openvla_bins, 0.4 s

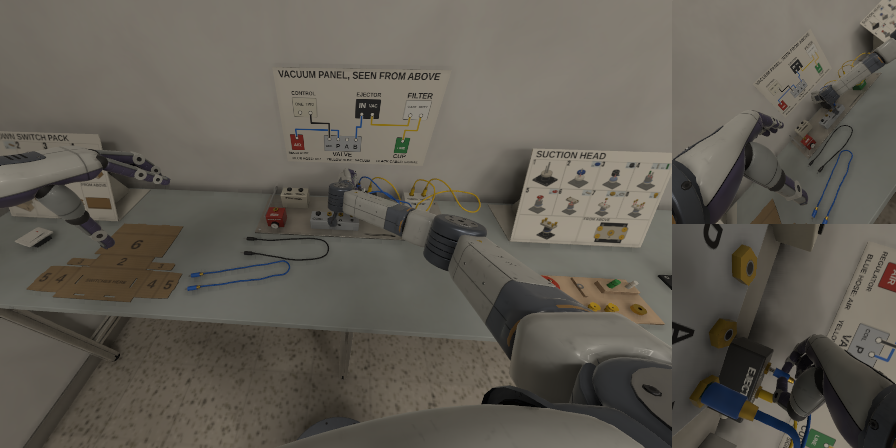R 89 -142 864, 74 -10 66, -59 -56 58, 1, tips 19 35 106, 18 56 108, 7 45 62, -10 44 56, -22 42 51. L -309 -25 357, 16 43 89, -42 84 -34, 96, tips 15 12 123, 21 -106 124, 4 -106 125, -13 -107 122, -28 -104 102. Base. Head -13 46. Camera 616, 0 -70 -72

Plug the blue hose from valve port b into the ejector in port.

128 130 132 123 128 128 0 129 133 124 129 123 123 128 128 128 128 128 128 128 128 128 128 128 128 128 128 128 255 128 128 128 128 128 128 128 128 128 128 128 128 128 128 128 128 128 128 128 128
